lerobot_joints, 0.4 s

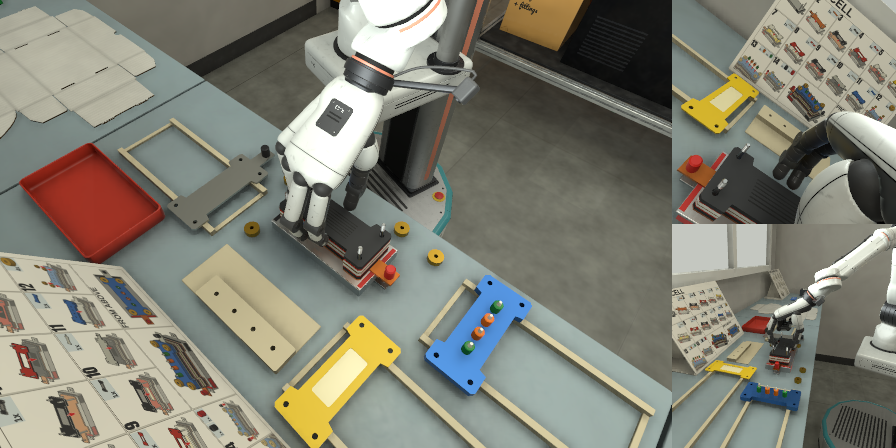R joints -57 10 113 -55 41 62, 438 452 74, 2 1 -100, 96 28 2, 56, tips 21 29 177, 34 107 178, 9 107 178, -14 57 90, -31 57 81. Torso joints 428. Base. Camera 632 753 561, -32 -48 -82, -85 53 2
{"j1.pos": -57.2, "j2.pos": 9.6, "j3.pos": 112.8, "j4.pos": -54.6, "j5.pos": 40.9, "j6.pos": 62.2, "grip.pos": 41, "thumb_x.pos": 21.4, "thumb_y.pos": 29.1, "thumb_z.pos": 176.6, "index_x.pos": 33.9, "index_y.pos": 106.6, "index_z.pos": 178.1, "middle_x.pos": 9.0, "middle_y.pos": 106.6, "middle_z.pos": 177.7, "ring_x.pos": -14.2, "ring_y.pos": 56.6, "ring_z.pos": 90.5, "little_x.pos": -30.9, "little_y.pos": 56.9, "little_z.pos": 81.4, "t1.pos": 427.8, "forward.pos": 0.0, "left.pos": 0.0, "turn_left.pos": 0.0}

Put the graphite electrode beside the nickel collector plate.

{"j1.pos": -57.3, "j2.pos": 9.7, "j3.pos": 113.2, "j4.pos": -55.4, "j5.pos": 40.5, "j6.pos": 63.2, "grip.pos": 46, "thumb_x.pos": 21.2, "thumb_y.pos": 24.6, "thumb_z.pos": 176.9, "index_x.pos": 33.9, "index_y.pos": 108.3, "index_z.pos": 178.0, "middle_x.pos": 8.9, "middle_y.pos": 108.5, "middle_z.pos": 177.8, "ring_x.pos": -14.2, "ring_y.pos": 57.3, "ring_z.pos": 93.8, "little_x.pos": -29.8, "little_y.pos": 55.8, "little_z.pos": 84.6, "t1.pos": 427.7, "forward.pos": 0.2, "left.pos": 0.1, "turn_left.pos": 0.0}
